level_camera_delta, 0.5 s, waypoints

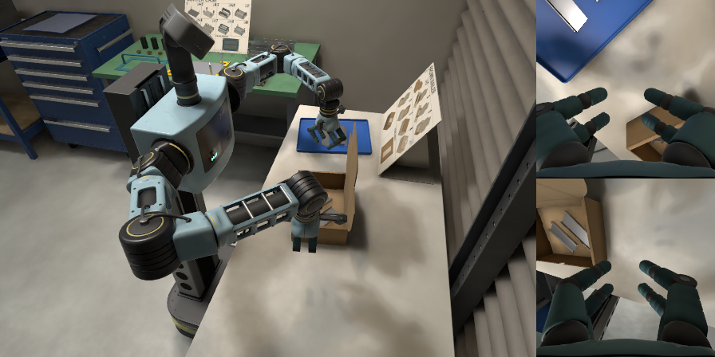R 56 709 558, 3 97 26, -13 26 -96, 36, tips 18 -26 131, 19 26 131, -19 26 131, -19 -26 131. L 169 785 1036, 0 100 -1, 68 -1 -73, 40, tips 19 28 113, 19 -28 113, -19 -28 113, -19 28 113. Base. Camera 1687, -4 67 74, 100 6 0

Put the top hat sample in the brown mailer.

R500500500500500500499t500500500i500500500m500500500r500500500 L585531670501428500499t500499500i500501500m500500500r500500500 B500500500
